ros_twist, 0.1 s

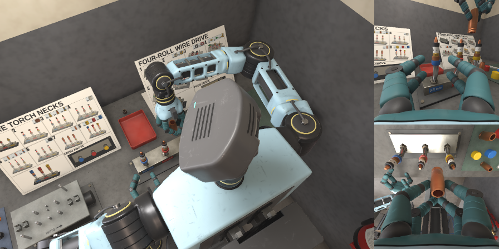R 342 -8 260, -27 -1 -96, 1 -100 1, 20, tips 18 -16 130, 19 20 131, -19 7 130, -19 -3 131. L 290 151 119, 90 -38 22, -39 -92 0, 42, tips 19 29 131, 19 -30 132, -19 -29 131, -19 29 131. Base. Camera -88 165 1079, 45 -23 -86, -49 -87 -2

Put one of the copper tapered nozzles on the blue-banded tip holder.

right_twist: {linear: {x: -0.005, y: 0.214, z: 0.000}, angular: {x: 0.00, y: 0.00, z: 0.00}}
right_gripper: {position: 0.005}
right_thumb: {thumb_x: 0.000, thumb_y: 0.000, thumb_z: 0.000}
right_index: {index_x: 0.000, index_y: 0.000, index_z: 0.000}
right_middle: {middle_x: 0.000, middle_y: 0.000, middle_z: 0.000}
right_ring: {ring_x: 0.000, ring_y: 0.000, ring_z: 0.000}
left_twist: {linear: {x: 0.000, y: 0.000, z: 0.000}, angular: {x: 0.00, y: 0.00, z: 0.00}}
left_gripper: {position: 0.042}
left_thumb: {thumb_x: 0.000, thumb_y: 0.000, thumb_z: 0.000}
left_index: {index_x: 0.000, index_y: 0.000, index_z: 0.000}
left_middle: {middle_x: 0.000, middle_y: 0.000, middle_z: 0.000}
left_ring: {ring_x: 0.000, ring_y: 0.000, ring_z: 0.000}
cmd_vel: {linear: {x: 0.000, y: 0.000}, angular: {z: 0.00}}
